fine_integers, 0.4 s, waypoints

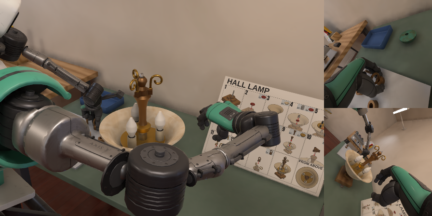R 490 -340 992, 34 47 -81, 0 87 50, 28, tips 15 25 124, 24 68 125, 6 69 125, -10 40 66, -21 39 60. L 528 246 744, 0 0 -100, -47 -89 0, 22, tips 15 -26 125, 24 -62 125, 7 -65 125, -10 -40 66, -22 -39 60. Base. Camera -200 -813 1504, 64 61 -47, 69 -72 1
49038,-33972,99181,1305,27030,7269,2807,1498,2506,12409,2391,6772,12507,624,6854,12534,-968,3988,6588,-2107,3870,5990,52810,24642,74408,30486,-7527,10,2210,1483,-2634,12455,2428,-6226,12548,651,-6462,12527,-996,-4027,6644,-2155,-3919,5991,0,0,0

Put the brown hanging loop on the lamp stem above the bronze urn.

49035,-33968,99187,1305,27031,7268,2847,1508,2489,12411,2388,6729,12502,623,6861,12533,-972,3987,6576,-2084,3863,5995,52716,23758,77752,30486,-7529,9,481,1674,-4102,12076,2300,-5675,12346,567,-5782,12249,-992,-4024,6142,-1997,-3924,5517,5,-14,-4
